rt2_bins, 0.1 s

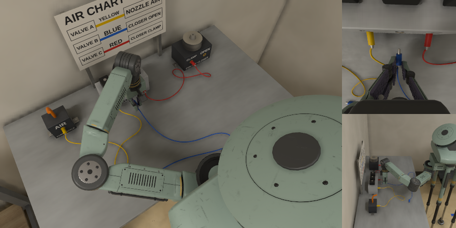R 682 25 926, 0 0 -100, 3 -100 0, 13. Base. Camera 154 213 1779, 41 -28 -87, -56 -83 1

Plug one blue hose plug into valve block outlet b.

0 133 128 127 128 128 128 241 128 128 128
